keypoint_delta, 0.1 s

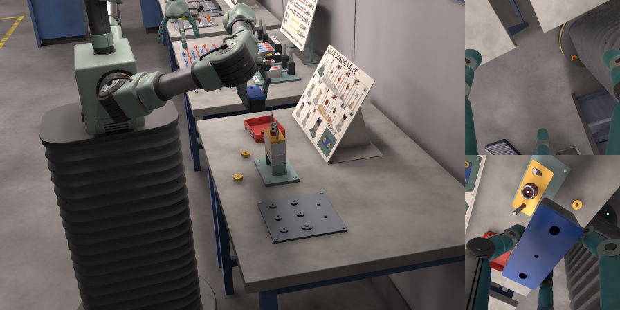R 16 611 1575, 10 99 2, -98 11 -17, 57, tips 0 -32 151, 30 24 150, -30 24 150. L -233 540 2026, 0 100 0, 25 0 -97, 142, tips 0 82 147, 71 -41 147, -71 -41 147. Base. Camera 864, -3 45 89, 100 7 0

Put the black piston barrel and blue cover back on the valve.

R542504485487502497516499502t500526492i494485498m506484498 L500500500
